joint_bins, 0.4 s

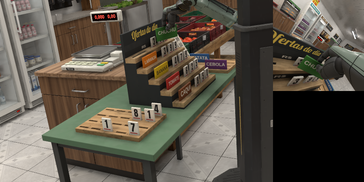R joints -87 -12 136 -55 -94 51, 279 329 1090, 36 9 -93, 89 26 37, 0, tips 25 70 139, 29 90 152, 7 41 110, -13 45 71. Torso joints 787. Base. Camera -1482 641 1391, 95 -6 -32, -10 -99 -13

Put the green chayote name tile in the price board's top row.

110 138 117 138 139 120 0 128 128 128 128 128 128 128 128 128 128 128 128 128 128 128 128
